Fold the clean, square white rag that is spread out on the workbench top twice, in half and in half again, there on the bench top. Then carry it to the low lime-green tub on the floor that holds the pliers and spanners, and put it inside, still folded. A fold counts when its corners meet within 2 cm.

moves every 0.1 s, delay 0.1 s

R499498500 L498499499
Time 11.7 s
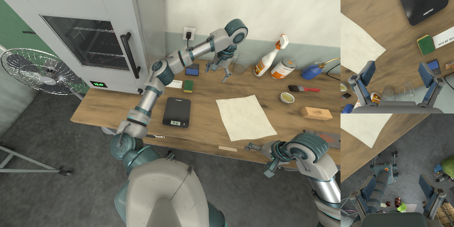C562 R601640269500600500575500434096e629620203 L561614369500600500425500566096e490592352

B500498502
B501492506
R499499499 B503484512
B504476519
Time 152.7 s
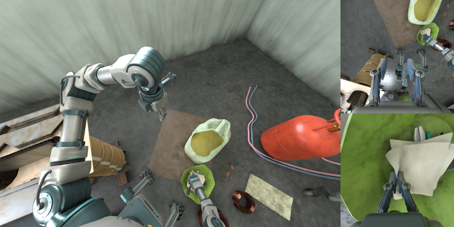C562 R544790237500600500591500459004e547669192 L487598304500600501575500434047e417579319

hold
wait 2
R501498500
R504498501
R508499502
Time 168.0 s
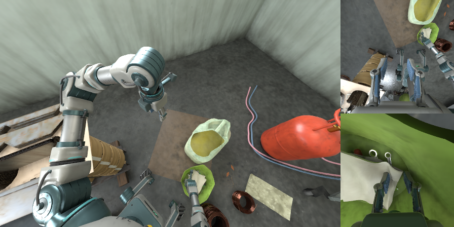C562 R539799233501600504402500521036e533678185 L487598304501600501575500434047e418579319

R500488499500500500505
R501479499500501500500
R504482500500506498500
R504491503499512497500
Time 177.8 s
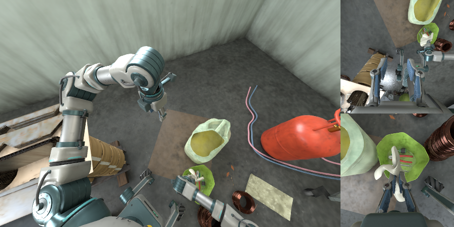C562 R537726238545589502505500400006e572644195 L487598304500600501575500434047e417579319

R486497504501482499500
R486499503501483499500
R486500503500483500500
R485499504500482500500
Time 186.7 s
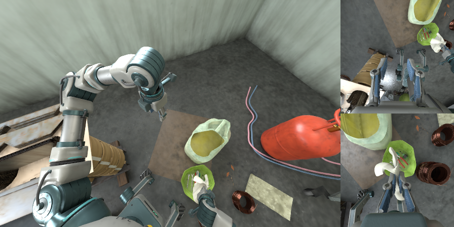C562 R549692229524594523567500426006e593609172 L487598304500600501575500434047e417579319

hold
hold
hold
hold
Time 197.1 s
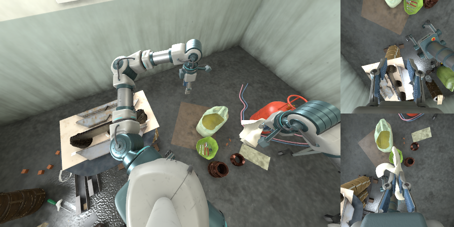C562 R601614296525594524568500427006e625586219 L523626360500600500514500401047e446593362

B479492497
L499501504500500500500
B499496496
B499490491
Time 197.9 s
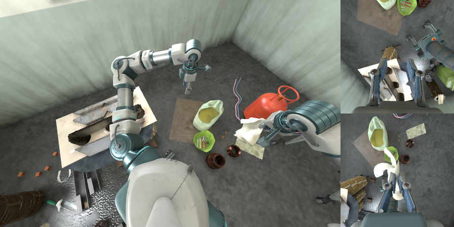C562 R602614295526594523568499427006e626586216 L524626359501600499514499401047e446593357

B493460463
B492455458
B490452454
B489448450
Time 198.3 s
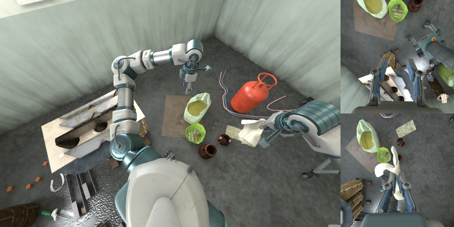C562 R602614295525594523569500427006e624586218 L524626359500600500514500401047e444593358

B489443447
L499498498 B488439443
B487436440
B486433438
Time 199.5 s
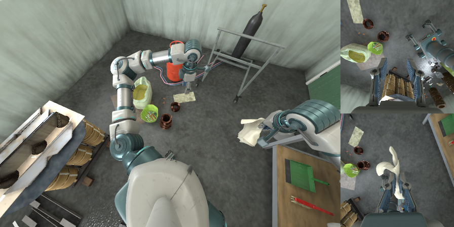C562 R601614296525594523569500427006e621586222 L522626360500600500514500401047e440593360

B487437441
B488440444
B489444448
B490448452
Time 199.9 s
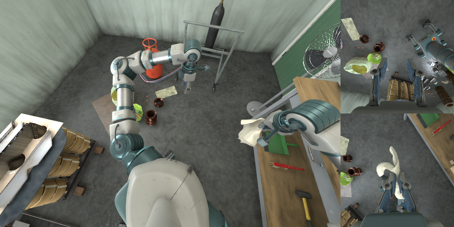C562 R600614296525594523569500427006e621586222 L522626360500600500514500401047e440594360

B491453456
R496498501500500499490 B492458460
B493463465
B494468470
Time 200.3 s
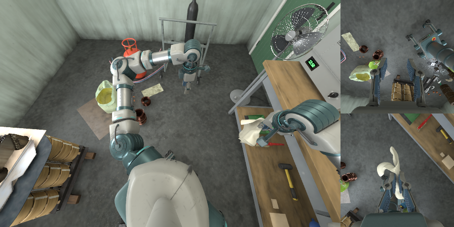C562 R600614296525594524569500427005e621586221 L522626360500600500514500401047e441594360

B495474476
B497480482
B498486487
B499493493
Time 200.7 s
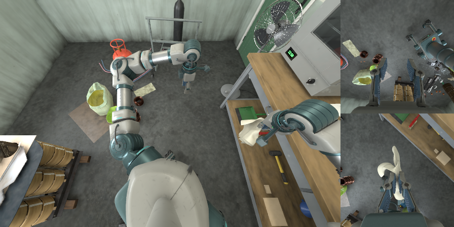C562 R600614297525594524569500428005e622586219 L521626361500600500514500401047e442594360

hold
hold
hold
hold
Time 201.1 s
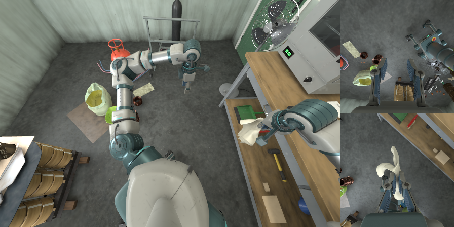C562 R600614297525594523569500427005e623586217 L522626361500600500514500401047e444594359

hold
hold
hold
hold
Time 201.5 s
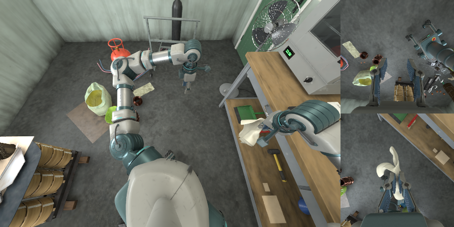C562 R601614296525594523569500427005e624586216 L522626360500600500514500401047e445594358

hold
hold
hold
hold
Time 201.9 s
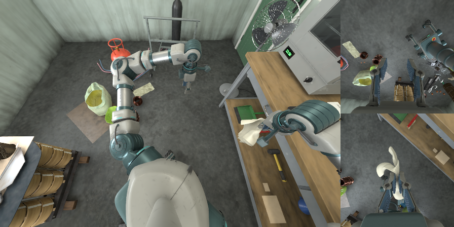C562 R601614296525594523569500427005e624586216 L522626360500600500514500401047e445594358

hold
B502499498
B507498491
B514496481
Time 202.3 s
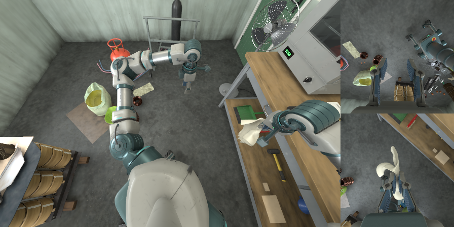C562 R601614296526594523569499427005e624586216 L523626360501600500514500401047e445594358

B522494471
B530491461
B536489452
B542487445
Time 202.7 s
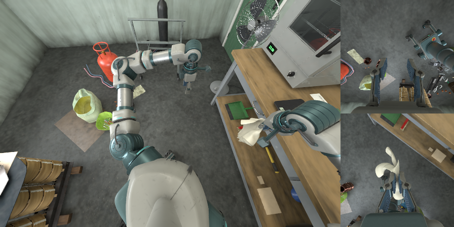C562 R602614295526594523569499427005e624586216 L523626360501600500514500401047e443593355

B546486438
B551484431
B554483427
B557482424
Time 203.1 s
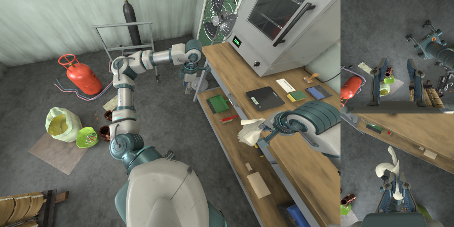C562 R602614295526594524569499427005e623586216 L523626359500600500514500401047e441593354

B559481422
B559481421
B558481421
B557481423
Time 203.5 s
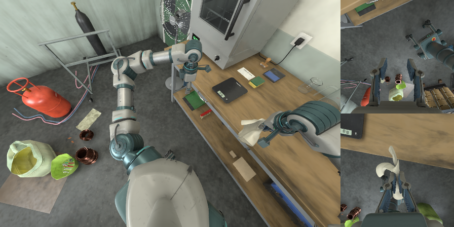C562 R602614295525594523569499427005e623586216 L523626359500600499514499401047e440593353

B554482427
B550484432
B546486438
B541488445
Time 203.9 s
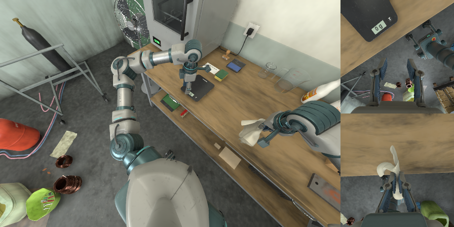C562 R601614295525594524569500427005e622586216 L522626359500600500514500401047e440593355

B535490453
B529492461
B522494471
B515496481
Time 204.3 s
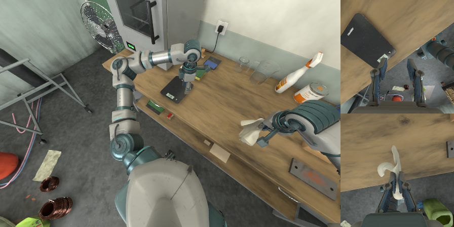C562 R600614296525594523569500428005e622586216 L522626360500600500514500401047e442593357

B507498491
hold
hold
hold
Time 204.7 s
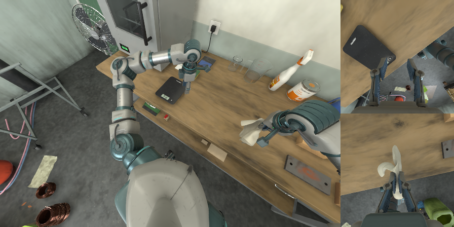C562 R600614296525594524569500427005e623586216 L522626360500600500514500401047e445594359

hold
hold
hold
hold
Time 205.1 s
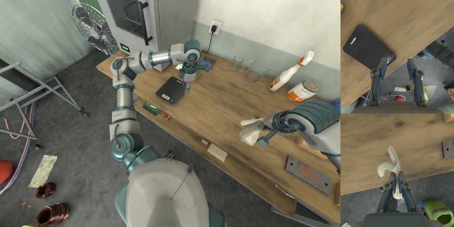C562 R601614296525594523569499427005e624586216 L522626360500600500514500401047e445594358

hold
hold
hold
hold
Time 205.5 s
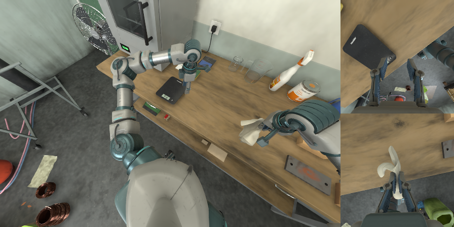C562 R601614296525594523569500427005e624586216 L522626360500600500514500401047e445594358

hold
hold
hold
hold
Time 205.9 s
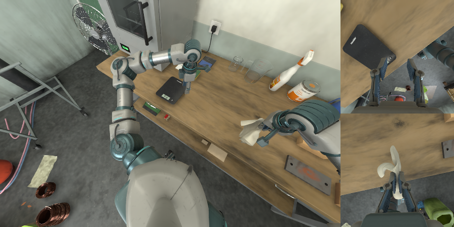C562 R601614296525594523569500427005e624586216 L522626360500600500514500401047e445594358

hold
hold
R499499505500504500500
R499499511500509500500
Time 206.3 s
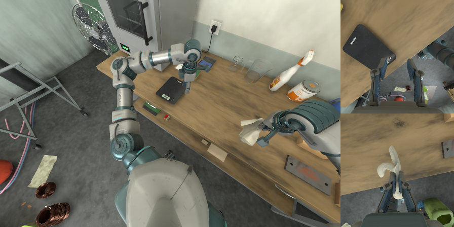C562 R601614296525594523568500427005e624586216 L522626360500600500514500401047e445594358

R498499516500512500500e491490519
R497499518501514500500e488485520
R497498521501516499500e486487525
R498499523501517499500e486493528
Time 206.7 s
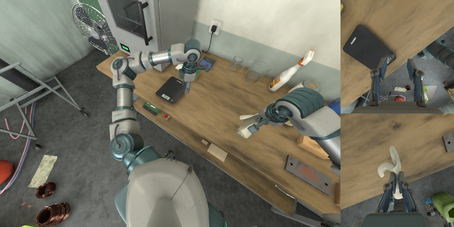C562 R600614304529594518553500415005e620582224 L522626360500600500514500401047e445594358

R498500523501517500500e485495529
R498500522501517500500e483492526
R498499522501517500500e479488527
R498498523501517500500e478492528
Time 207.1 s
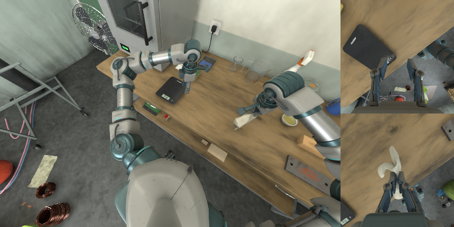C562 R599615315533594509529499404005e613578235 L522626360500600500514500401047e445593358

R497499522501517499500
R497501521501517499500
R497500522500517500500e474498529
R497499522500517500500e470496529
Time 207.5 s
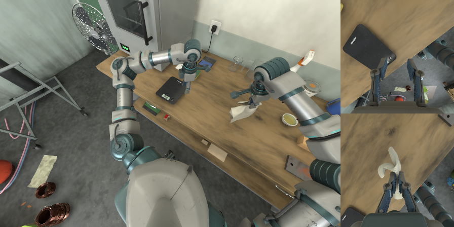C562 R598615325534594500502499400005e604575247 L522626360500600500514500401047e445593358

R496499522501516499500e470502529
R497500522502517499500e469508531
R498501523501517500500
R499500522501516500500
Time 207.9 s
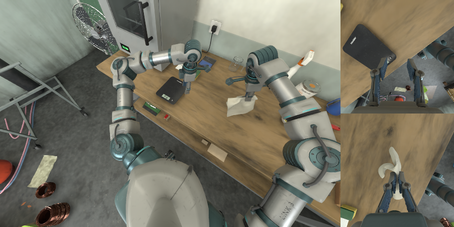C562 R597616336533594491476499403005e591575260 L523626360500600500514500401047e446594358

R499500516501513499500
R498497511502510498500
R498494509503508498500
R499503503501509499500e457526524
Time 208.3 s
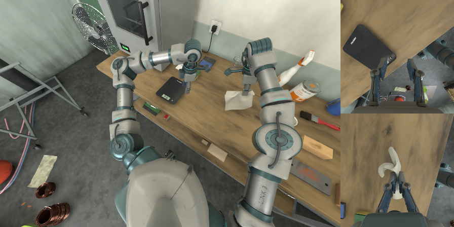C562 R596615344532594487458501409005e575581271 L523626359500600500514500401047e446593358

R499515499502510500500
R499523497504509499500e530514495
R500521493507507498500e551509484
R500520487508505499500e548507480
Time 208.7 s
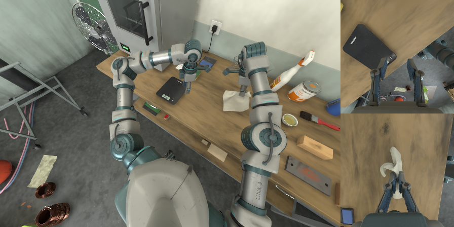C562 R596622345532594487447506416005e573588274 L523626359501600500514500401047e447593357

R499520483508504500500e540503479
R498521482508503500500
R499521477511501499500
R500522471514499498500
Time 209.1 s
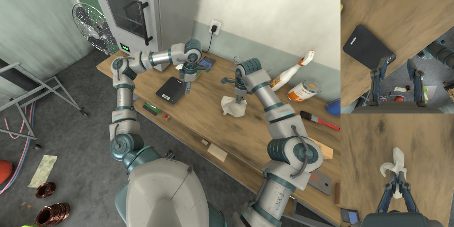C562 R595632339534594498443519420005e593590264 L523626359500600500514500401047e446593358

R500523466516498498500
R499523463516498499500
R498525462514497500500
R498527463512497502500
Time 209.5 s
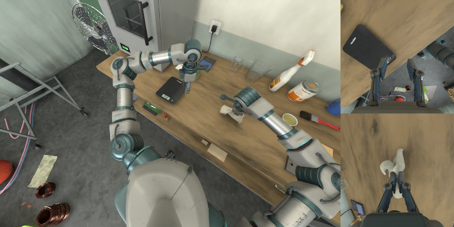C562 R595642325537590521446540426005e613595246 L523626359500600500514500401047e446593358

R498530465509496504500e524527463
R499531467508496504500e521531463
R498529470506497504500e515525468
R496525472504497503500
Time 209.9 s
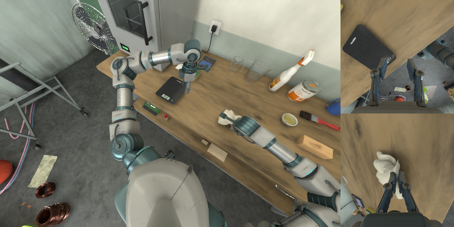C562 R594656311531588536448547429005e624605229 L522626360500600500514500401047e445594358

R495519476502498502500
R496512482
R498506490
hold
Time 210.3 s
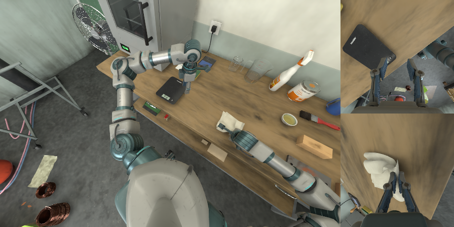C562 R592664302528587539449548429005e628611220 L522626360500600500514500401047e445594358

R500500498
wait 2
R500499500500500500515
R500497501500500500522
R499496500
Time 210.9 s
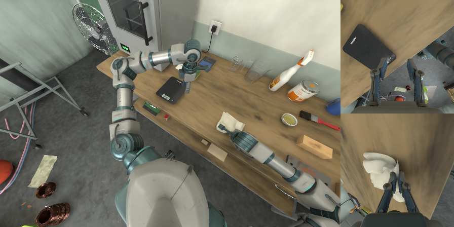C562 R592664302529587539449549429007e628612219 L522626360500600500514500401047e445594358

R497494497
R493490490
R490486485
R488482482
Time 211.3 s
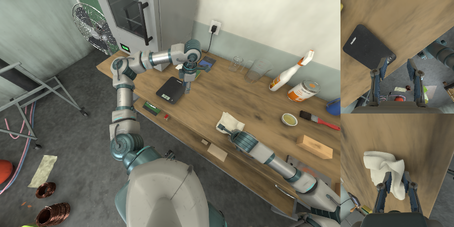C562 R591662300529587539449548429027e628611219 L522626360500600500514500401047e445594358

R488479482499502501500
R493480492498509505505
R499482505496516510500
R501481513495523514500
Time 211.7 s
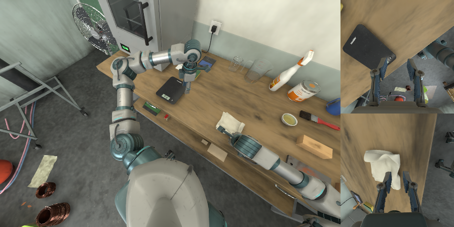C562 R587654295528589537443546432027e628606219 L522626360500600500514500401047e446594358

R501479514495526516503
R502481516494528516500e492491521
R503485519495530516500
R503490518497532512500
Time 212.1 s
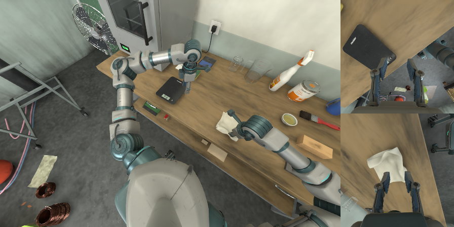C562 R587646302517597520413524457035e625603227 L522626360500600500514500401047e445594358

R504494516498533507500
R504497516499534505500
R505498517499535505503
R506499519499534504500
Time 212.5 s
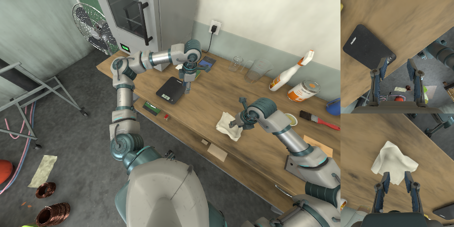C562 R589643310510599509401510505035e621602235 L522626360500600500514500401047e445594358

R507500520499534504504
R506501519499533505500
R505500517500530504500
R504499515500526503500
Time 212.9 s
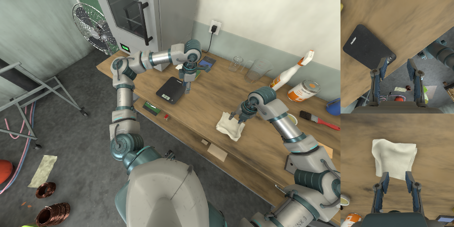C562 R591644319505600502416503554039e616602244 L522626360500600500514500401047e445594358

R503499513500521503500
R503500509500517502500
R502499506500513502500
R501499502500507501500
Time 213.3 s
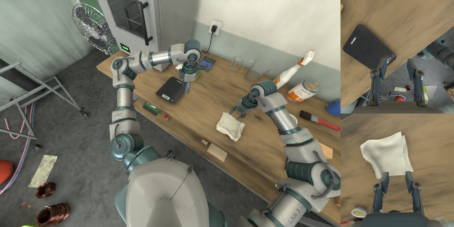C562 R593644326501600499439501579039e613602249 L522626360500600500514500401047e446594358

hold
hold
hold
hold
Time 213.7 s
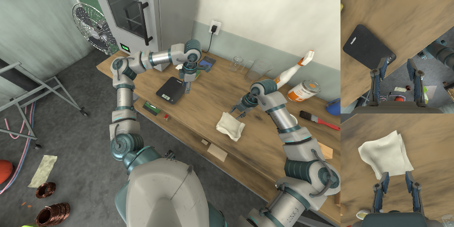C562 R593644326500600499444500583039e612602250 L522626360500600500514500401047e446594358

hold
R500498498
R501498497
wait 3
R499501498500507500500
